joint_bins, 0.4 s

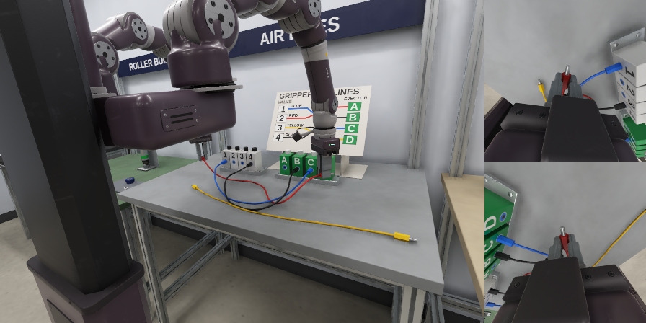R joints 14 59 26 74 -1 21 35, 478 -296 913, 0 -1 -100, -75 -66 0, 16. L joints 8 60 22 76 0 23 45, 491 249 923, -1 0 -100, 80 -60 -1, 16. Torso joints 890. Base. Camera -306 -497 1200, 80 53 -28, 53 -84 -8

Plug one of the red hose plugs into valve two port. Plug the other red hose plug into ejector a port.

84 126 128 128 127 129 88 0 116 131 128 124 127 129 42 0 128 128 128 128
